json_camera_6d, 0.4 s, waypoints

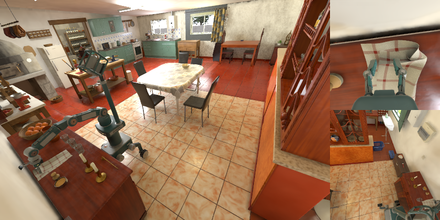R -1060 512 1157, -6 91 41, -79 -30 54, 38. Base. Camera 1000, -10 -82 -56
{"arm": {"position": [-1.060, 0.512, 1.157], "rotation": [-0.612, 0.293, -0.735, -0.789, -0.298, 0.538], "gripper": 0.038}, "base": [0.000, 0.000, 0.000]}

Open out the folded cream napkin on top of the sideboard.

{"arm": {"position": [-1.058, 0.535, 1.170], "rotation": [-0.607, 0.285, -0.742, -0.793, -0.288, 0.538], "gripper": 0.038}, "base": [0.000, 0.000, 0.000]}
